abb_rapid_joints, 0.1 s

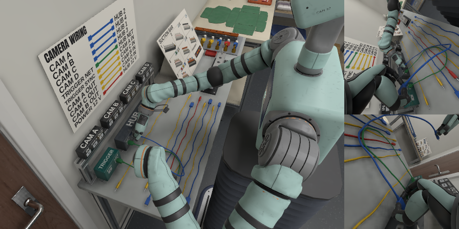R joints 50 10 -42 65 79 -66 -43, 522 62 34, 30 5 -95, -7 100 3, 6, tips 16 26 91, 15 51 91, 5 38 52. L joints 12 48 1 128 96 -97 -10, 403 263 178, 34 12 -93, -35 94 0, 3, tips 15 -28 91, 16 -49 92, 6 -38 53. Torso joints 329. Base. Camera 166 607 829, 24 -65 -72, -94 -35 0
T_ROB_R: MoveAbsJ [50.4,10.1,-42.1,64.5,79.3,-66.1,-42.7], vmax, fine, tool0;
T_ROB_R: g_MoveTo 6.0;
T_ROB_R: Set_thumb [15.7,25.6,90.8];
T_ROB_R: Set_index [15.0,50.7,91.2];
T_ROB_R: Set_middle [5.4,37.7,52.4];
T_ROB_L: MoveAbsJ [12.5,48.0,1.1,128.1,95.8,-97.3,-10.0], vmax, fine, tool0;
T_ROB_L: g_MoveTo 3.1;
T_ROB_L: Set_thumb [14.7,-27.6,90.7];
T_ROB_L: Set_index [16.1,-48.7,91.7];
T_ROB_L: Set_middle [5.5,-37.8,52.7];
Set_torso [328.7];
Set_base [0.0,0.0,0.0];

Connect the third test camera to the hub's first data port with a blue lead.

T_ROB_R: MoveAbsJ [51.3,9.7,-41.5,62.1,82.0,-66.9,-46.6], vmax, fine, tool0;
T_ROB_R: g_MoveTo 0.0;
T_ROB_R: Set_thumb [16.7,46.1,79.3];
T_ROB_R: Set_index [19.0,32.7,79.3];
T_ROB_R: Set_middle [5.4,37.7,52.3];
T_ROB_L: MoveAbsJ [12.6,48.0,1.0,128.0,95.7,-97.4,-10.0], vmax, fine, tool0;
T_ROB_L: g_MoveTo 0.0;
T_ROB_L: Set_thumb [15.7,-34.7,87.6];
T_ROB_L: Set_index [17.0,-41.7,87.7];
T_ROB_L: Set_middle [5.5,-37.3,53.3];
Set_base [-0.2,0.2,0.0];
